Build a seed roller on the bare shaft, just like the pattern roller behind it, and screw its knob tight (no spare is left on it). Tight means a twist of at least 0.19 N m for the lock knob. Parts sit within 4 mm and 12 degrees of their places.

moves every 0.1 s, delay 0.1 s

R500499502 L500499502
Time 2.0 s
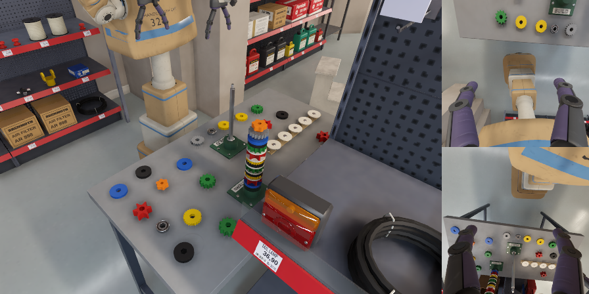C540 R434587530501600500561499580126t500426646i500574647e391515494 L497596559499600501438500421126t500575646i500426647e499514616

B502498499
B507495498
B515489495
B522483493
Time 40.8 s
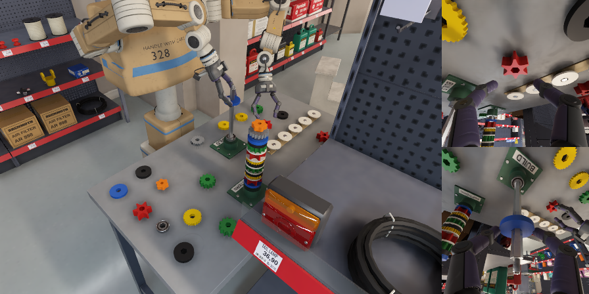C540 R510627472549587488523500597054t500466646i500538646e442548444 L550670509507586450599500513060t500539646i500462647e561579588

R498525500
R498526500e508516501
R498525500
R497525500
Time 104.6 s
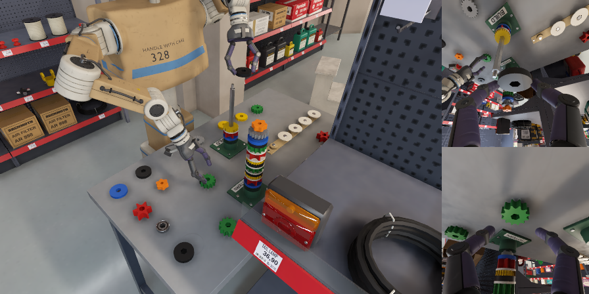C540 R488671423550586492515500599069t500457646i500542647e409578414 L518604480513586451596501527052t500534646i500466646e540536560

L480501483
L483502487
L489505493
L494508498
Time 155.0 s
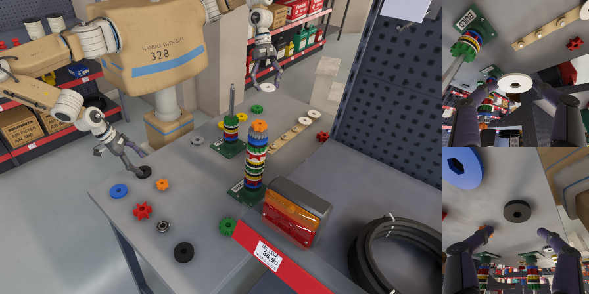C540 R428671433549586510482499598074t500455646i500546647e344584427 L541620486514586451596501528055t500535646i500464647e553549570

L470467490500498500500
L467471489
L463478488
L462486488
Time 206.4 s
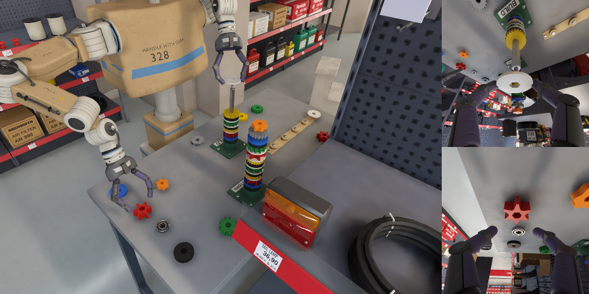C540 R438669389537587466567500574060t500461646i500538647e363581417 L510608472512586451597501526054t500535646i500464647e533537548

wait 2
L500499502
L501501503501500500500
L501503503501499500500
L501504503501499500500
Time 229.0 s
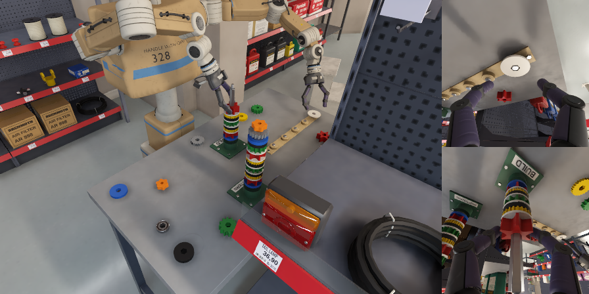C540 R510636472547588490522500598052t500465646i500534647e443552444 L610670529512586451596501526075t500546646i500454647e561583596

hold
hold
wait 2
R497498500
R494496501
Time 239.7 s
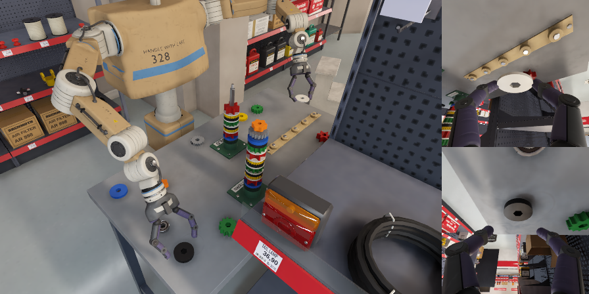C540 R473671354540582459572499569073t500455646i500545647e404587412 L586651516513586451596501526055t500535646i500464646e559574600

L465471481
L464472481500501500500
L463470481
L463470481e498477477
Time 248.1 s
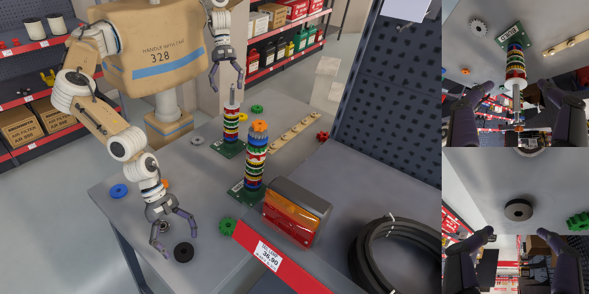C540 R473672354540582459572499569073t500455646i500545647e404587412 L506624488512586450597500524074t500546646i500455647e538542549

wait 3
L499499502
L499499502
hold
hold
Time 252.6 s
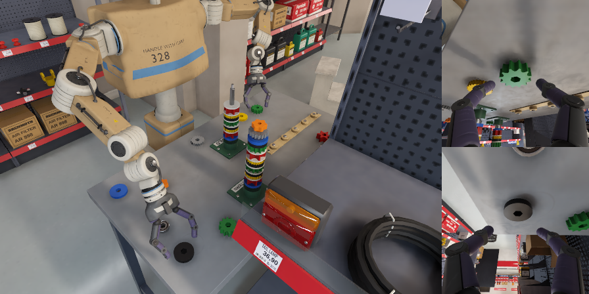C540 R473672354540582459572499569073t500455646i500545647e404587412 L544678542506586450599500512070t500544646i500457647e549588625

L499505500
L499503500
L499501501
L499500501
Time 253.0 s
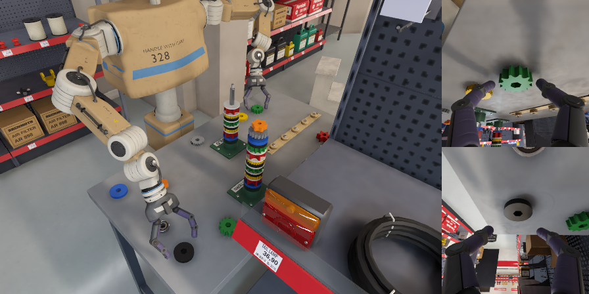C540 R473671354540582459572499569073t500455646i500545647e404587412 L544680542506586450599500512070t500544646i500457647e549589624

hold
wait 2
Lt500488500i500512500
hold
Lt500488500i500512500
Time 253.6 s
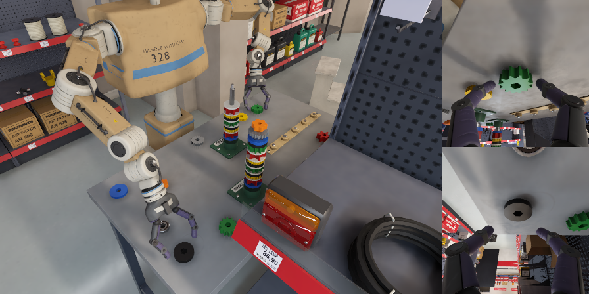C540 R473671354540582459572499569073t500455646i500545647e404587412 L544680542506586450599500512066t500541646i500459647e549590624

Lt500489500i500512500
Lt500498499i500504499
Lt500495498i500509497
Lt500492497i500515496
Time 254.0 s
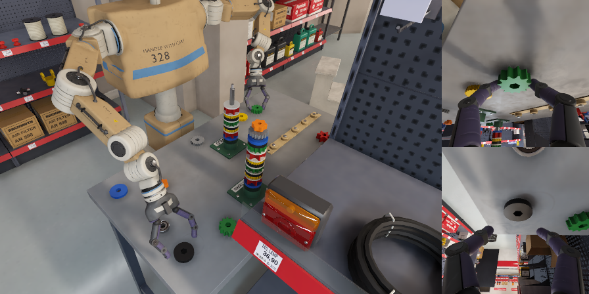C540 R473671354540582459572499569073t500455646i500545647e404587412 L544680542506586450599500512046t500531647i500468647e549590624

hold
Lt500490498i500515497
Lt500490498
hold
Lt500490498
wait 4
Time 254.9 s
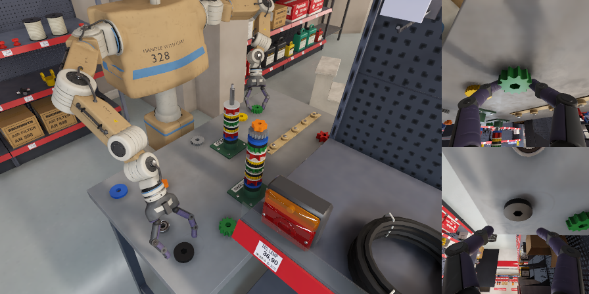C540 R473671354540582459572499569073t500455646i500545647e404587412 L544680542506586450599500512044t500530645i500470646e549590624

L499497500
L499496500
L499494501
L499493501
L499489501
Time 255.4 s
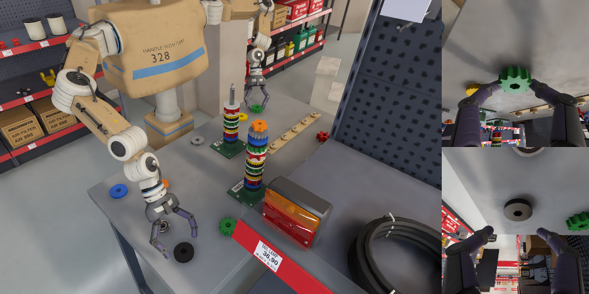C540 R473671354540582459572499569073t500455646i500545647e404587412 L544679542506586450599500512044t500530645i500470646e549589625

L499485500
L499480498
L498477494
L497477486e511492486
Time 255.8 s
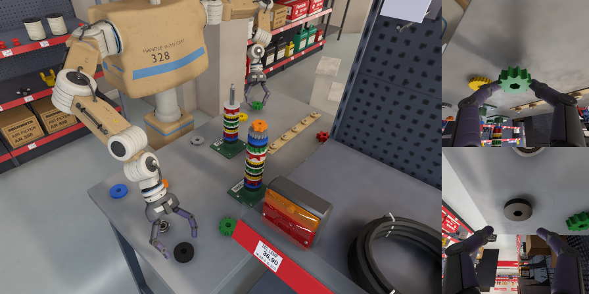C540 R473671354540582459572499569073t500455646i500545647e404587412 L544674541506586450599500512044t500530645i500470646e548588626

L497479478
L497479471500501500500
L495479467
L494478465500502500500
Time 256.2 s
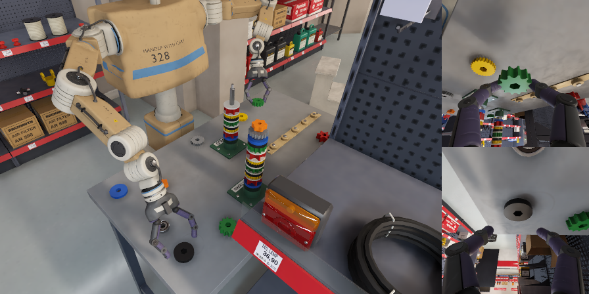C540 R473671354540582459572499569073t500455646i500545647e404587412 L543665533506586449599500512043t500530645i500470646e553584618

L494476463e516481452
L493473463500502500500
L492470465500502500500
L490467470500502500500
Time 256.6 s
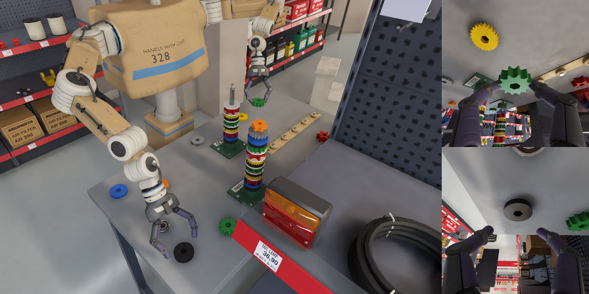C540 R473672354540582459572499569073t500455646i500545647e404588412 L541656518504586450600501510043t500530645i500470646e560577600

L488464473500502499500
L486462479500502500500
L484459482500503500500
L483458485e492469482
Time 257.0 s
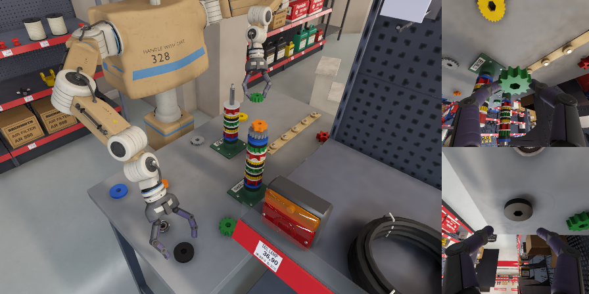C540 R473672354540582459572499569073t500455646i500545647e404587412 L537644508504586450600500507043t500530645i500470646e560567587

L483459486500502500500t500490498i500516496
L482459486500502500500
L482460487500503500500
L482458487
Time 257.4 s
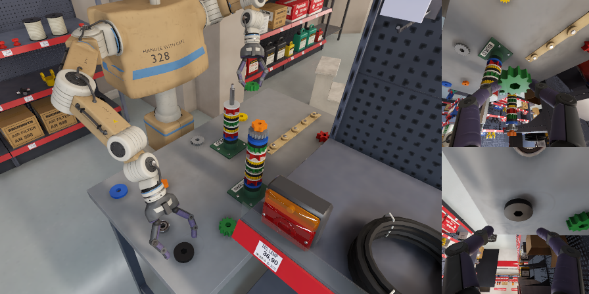C540 R473672354540582459572499569073t500455646i500545647e404587412 L529625500502586450600500504043t500529645i500470646e556555580

L482460487500502500500e485474489
L481461483
L480465478499502501500
L480475473
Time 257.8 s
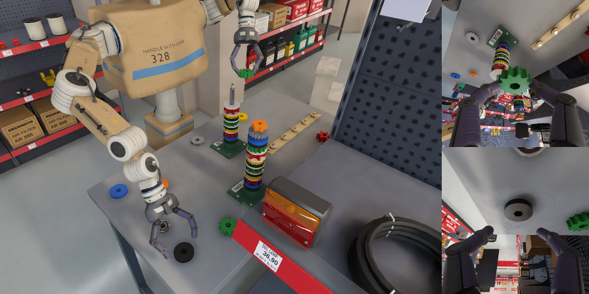C540 R473672354540582459572499569073t500455646i500545647e404587412 L522609494501586450600500501042t500529645i500470646e549543575

L480485469
L482494470
L484498472
L487501477
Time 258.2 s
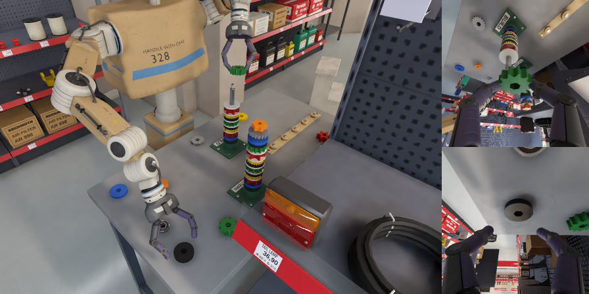C540 R473672354540582459572499569073t500455646i500545647e404587412 L514602481499586449600501500042t500529645i500471646e542539563

L490503483e489499480
L494506490
L498507497
L499505501
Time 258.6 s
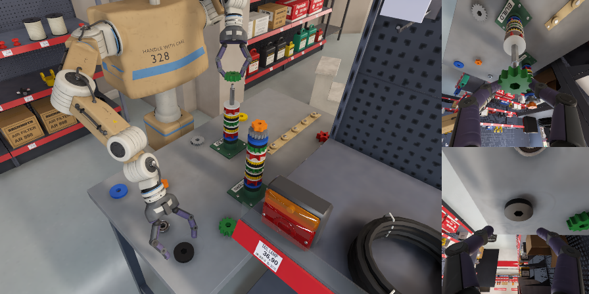C540 R473672354540582459572499569073t500455646i500545647e404587412 L510604473500586449600500500042t500529645i500471646e538538555

hold
hold
hold
L500499502
hold
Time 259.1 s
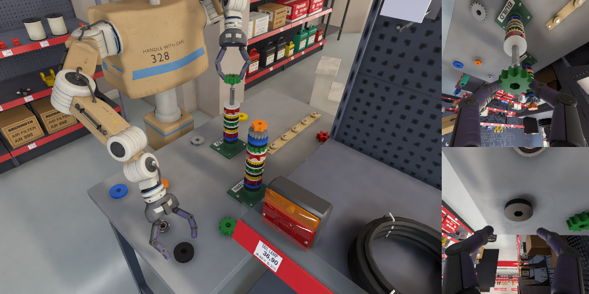C540 R473672354540582459572499569073t500455646i500545647e404587412 L509606473499586449600501500042t500529645i500471646e538539554

L501499503
L501499504
hold
L500499502
hold
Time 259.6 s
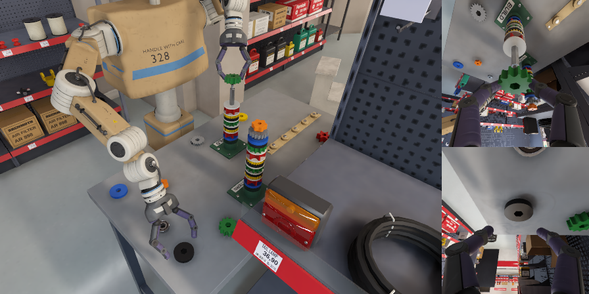C540 R473672354540582459572499569073t500455646i500545647e404587412 L510606473499586449600501500042t500529645i500471646e539539555

L500499502501500500500
L500499501503500500500
L500499501506500500500
L500499501508500500500
L501499501508500500500
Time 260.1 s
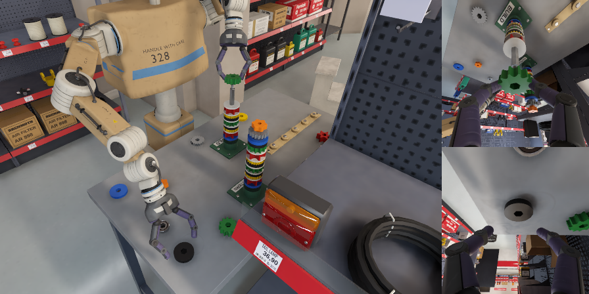C540 R473672354540582459572499569073t500455646i500545647e404587412 L510606473499588453600501500042t500529645i500471646e537539553

L501500501506500500500
L500501501505500500500
L500503502
L500504502
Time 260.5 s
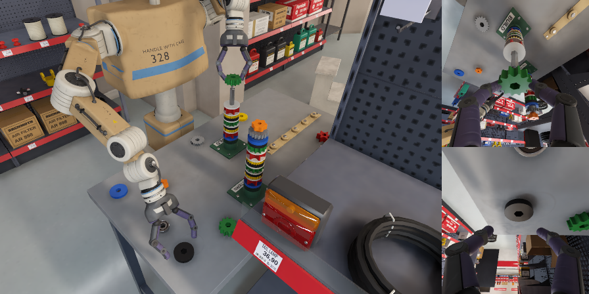C540 R473672354540582459572499569073t500455646i500545647e404587412 L510606473499592461600501500042t500529645i500471646e534538549

L500504503
L500503502
L500503502
L500504502
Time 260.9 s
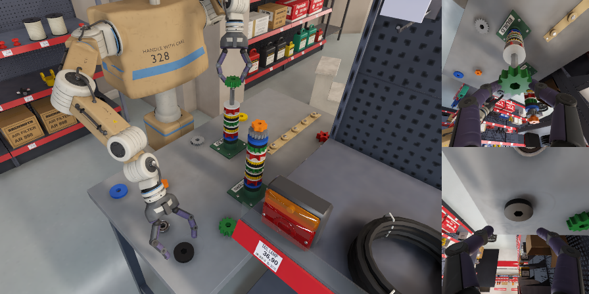C540 R473672354540582459572499569073t500455646i500545647e404587412 L510609473499593462600501500042t500529645i500471646e534538548

L500504502
L500504502
L500504502
L500504502
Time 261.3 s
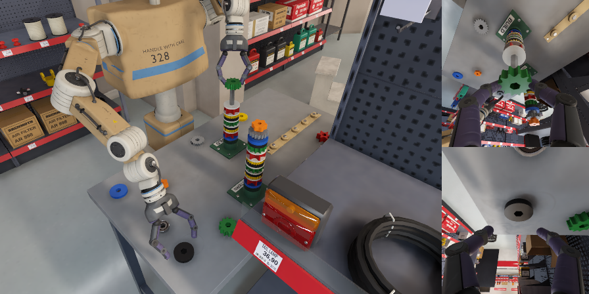C540 R473672354540582459572499569073t500455646i500545647e404587412 L510611473499593462600501500042t500529645i500471646e535540548

L500504502
L499503502
L499503502
L499504502
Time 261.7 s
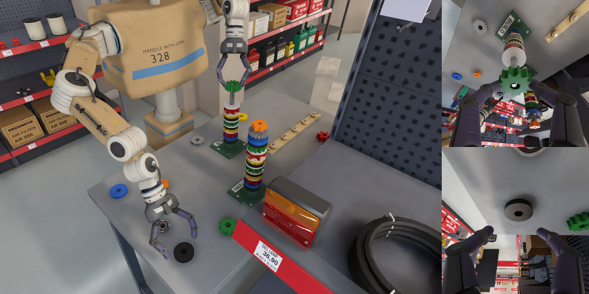C540 R473672354540582459572499569073t500455646i500545647e404587412 L510613473499593462600501500042t500529645i500471646e535541547

L500505503
L500504502
L500502502
hold
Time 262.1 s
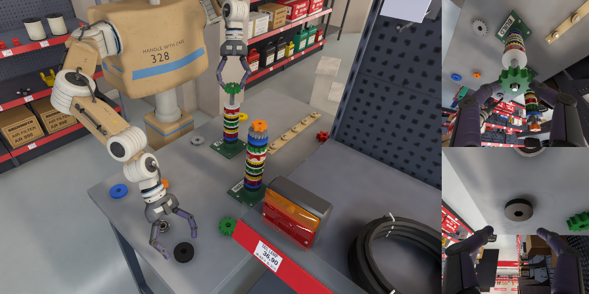C540 R473672354540582459572499569073t500455646i500545647e404587412 L510615473499593462600501500042t500529645i500471646e536542547

hold
hold
L500507502
L500517502
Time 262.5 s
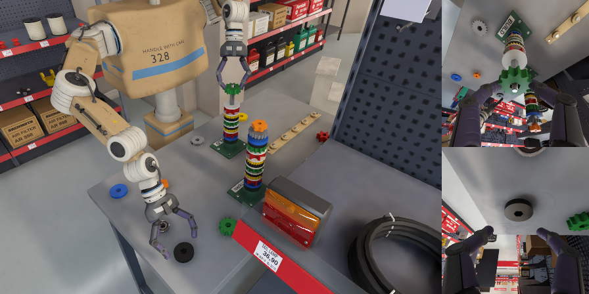C540 R473672354540582459572499569073t500455646i500545647e404587412 L510615473499593462600501500042t500529645i500471646e536542547

L500523502
L500524502
L500521502
L499516502
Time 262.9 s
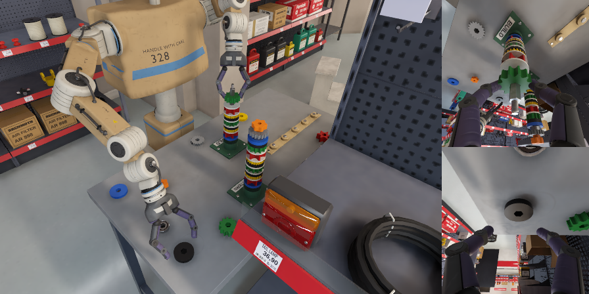C540 R473672354540582459572499569073t500455646i500545647e404587412 L510625473499593462600501500042t500529645i500471646e538547545

L500508502
hold
hold
Lt500491498i500515496
L500500502
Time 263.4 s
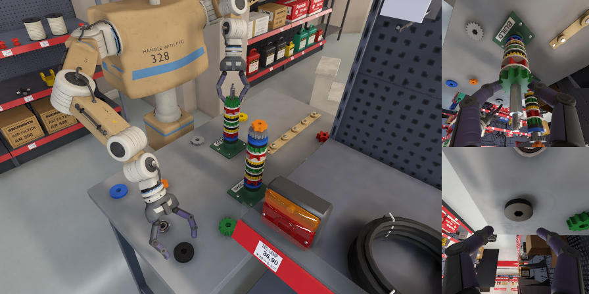C540 R473672354540582459572499569073t500455646i500545647e404587412 L510628473499593462600501500038t500527645i500472646e539549543

Lt500498499i500507498
Lt500510501i500494500
Lt500518501i500484501
L500499502t500518501i500482501
Lt500510500i500487500
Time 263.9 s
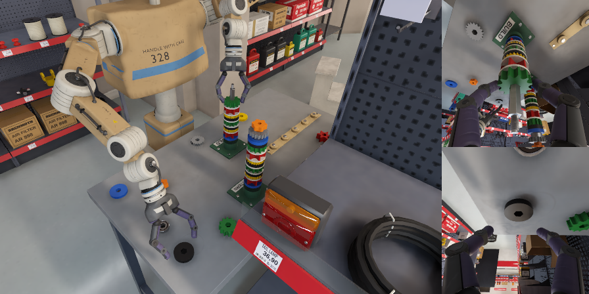C540 R473672354540582459572499569073t500455646i500545647e404587412 L510629473499593462600501500060t500540646i500463647e539550543

hold
Li500499500
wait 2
L500498503
L500496506
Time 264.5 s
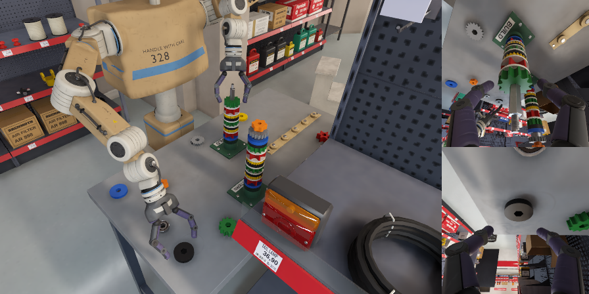C540 R473672354540582459572499569073t500455646i500545647e404587412 L510629473499593462600501500074t500546646i500455647e539550543

L500494511
L500491516e503492510
L499489520
L500486524
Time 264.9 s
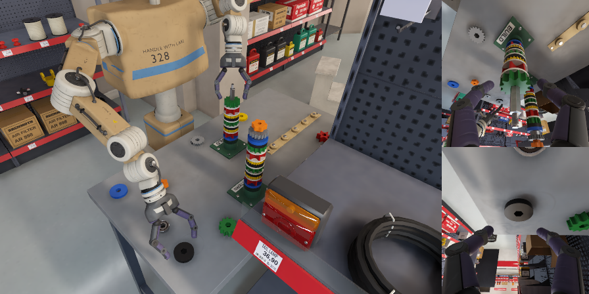C540 R473672354540582459572499569073t500455646i500545647e404587412 L510626477499593462600501500074t500546646i500455647e540548546

L501485526
L503483529499501500500
L505483532498502500500
L508483534497504500500
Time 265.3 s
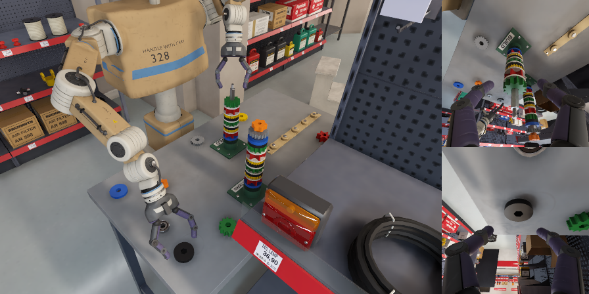C540 R473672354540582459572499569073t500455646i500545647e404587412 L511620488499592461600500499074t500546646i500455647e543544555

L509483534497504500500
L509484533496504500500
L509484532496504500500
L509486531497504501500
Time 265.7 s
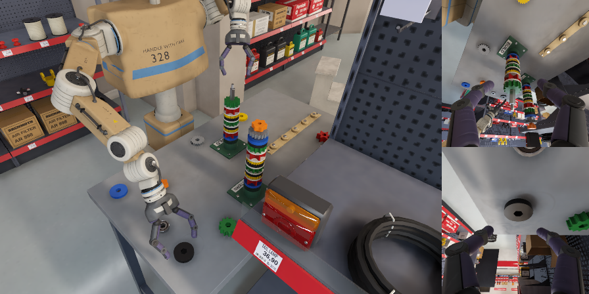C540 R473672354540582459572499569073t500455646i500545647e404587412 L515614501497589455600500494074t500546646i500455647e548543572

L509488527498503501500e504506539
L507491521499502500500
L504493515499502500500
L501495508
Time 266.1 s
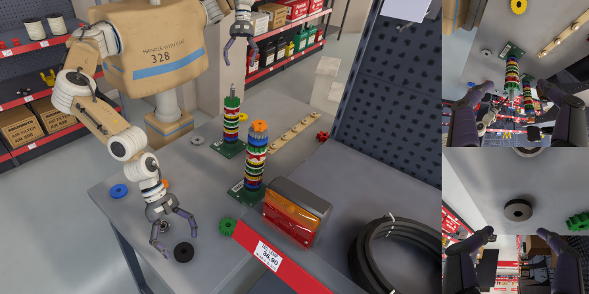C540 R473672354540582459572499569073t500455646i500545647e404588412 L518610511495588453599500490074t500546646i500455647e551545588

L500498504500500500500
hold
hold
hold
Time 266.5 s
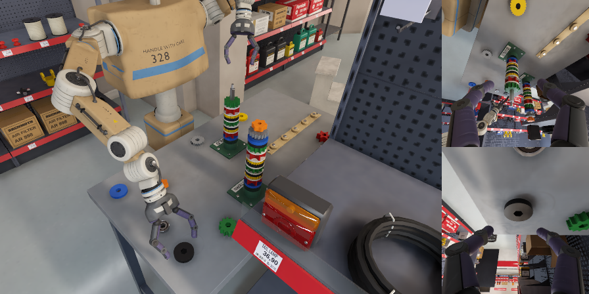C540 R473672354540582459572499569073t500455646i500545647e404587412 L518609512495588452599500489074t500546646i500455647e551546591

hold
L499499501
L499498501
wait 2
L499499501
hold
R500501502
R501505503
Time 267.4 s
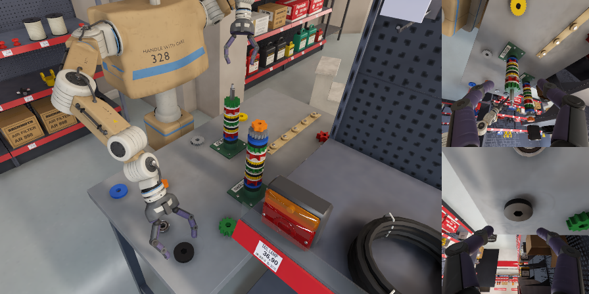C540 R473672354540582459572499569073t500455646i500545647e404587412 L518609512495588452599500489074t500546646i500455647e551545591

R501508503
R501511503
R500513503
R500512502
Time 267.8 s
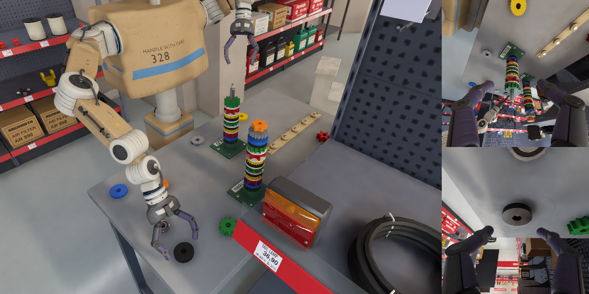C540 R474675355540582459572499569073t500455646i500545647e406590413 L518609512495588452599500489074t500546646i500455647e551545591

R499510502
R500507502
R500506502
R499504501
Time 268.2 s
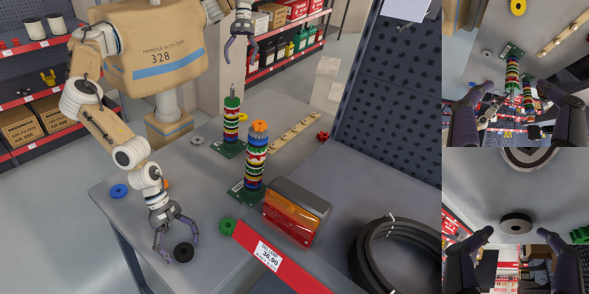C540 R474680355540582459572499569073t500455646i500545647e407593414 L518609512495588452599500489074t500546646i500455647e551545591

R499502501
R499500501
hold
hold
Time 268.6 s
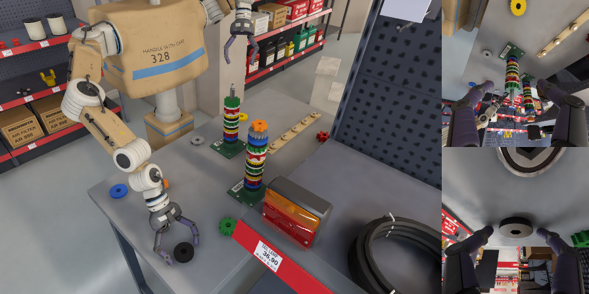C540 R474682355540582459572499569073t500454646i500545646e408595414 L518609512495588452599500489074t500546646i500455647e551545591

Rt500512500i500488500
hold
Rt500512500i500488500
Rt500501500i500499500
Rt500503499i500494499
Rt500507499i500489498
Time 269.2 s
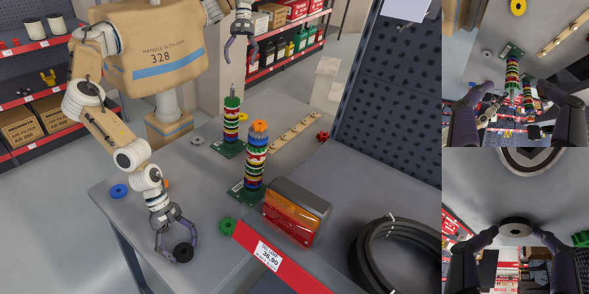C540 R474682355540582459572499569055t500464646i500536647e408595414 L518609512495588452599500489074t500546646i500455647e551545591

Rt500509499i500487498
hold
Rt500510499i500487498
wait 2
R499498502
R499497502
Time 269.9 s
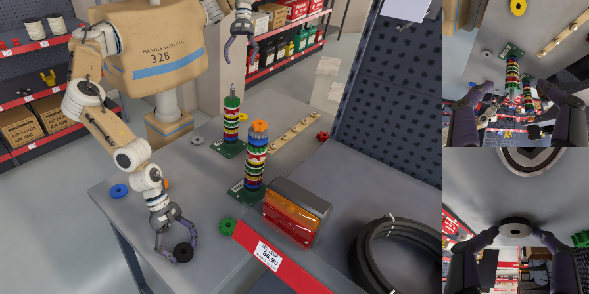C540 R474682355540582458572500569053t500465646i500534646e408595414 L518609512495588452599500489074t500546646i500455647e551545591

R499494501
R500492501
R499488501
R499484502e500489499
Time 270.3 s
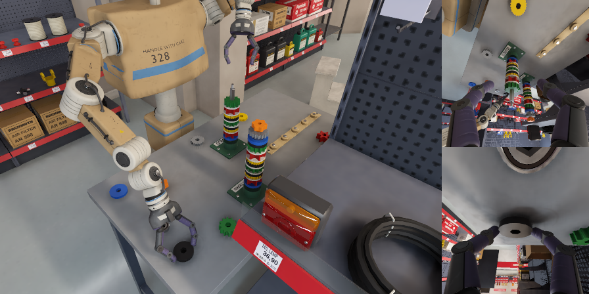C540 R474680355540582459572499569052t500465646i500535646e407594414 L518609512495588452599500489074t500546646i500455647e551545591

R500480504
R502478507
R503478512
R504477517
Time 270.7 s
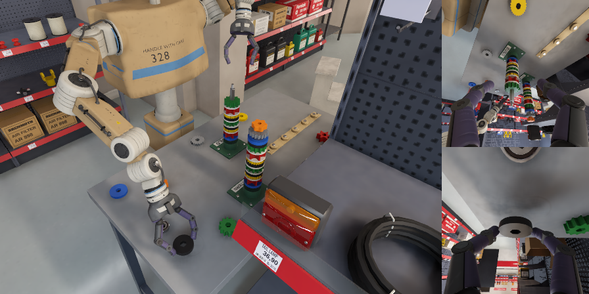C540 R474673356540582458572499569052t500465646i500535646e405588413 L518609512495588452599500489074t500546646i500455647e551545591

R506478523500499500500
R507478528500498500500
R508477532500497500500
R509475534501496500500e498483501
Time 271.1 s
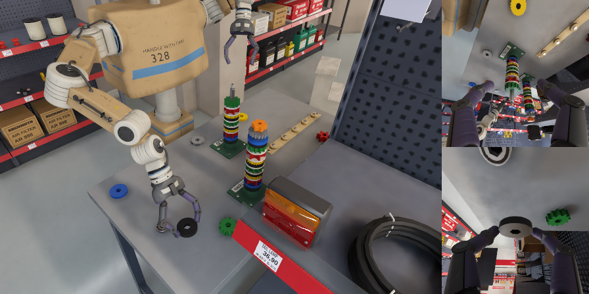C540 R477664366541581459571500570052t500465646i500535646e401582412 L518609512495588452599500489074t500546646i500455647e551545591

R510474536501494500500
R511474537501494501500
R512471538500493501500
R511473538500493500500
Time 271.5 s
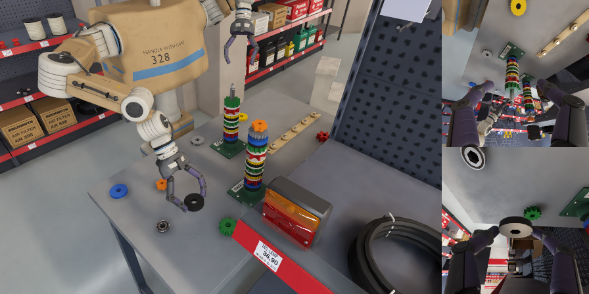C540 R482654380544582462566499575052t500465646i500535646e400575412 L518609512495588452599500489074t500546646i500455647e550546591

R511473539500493500500
R511473538501493500500e509481504
R511472538501492501500
R511472538501492500500
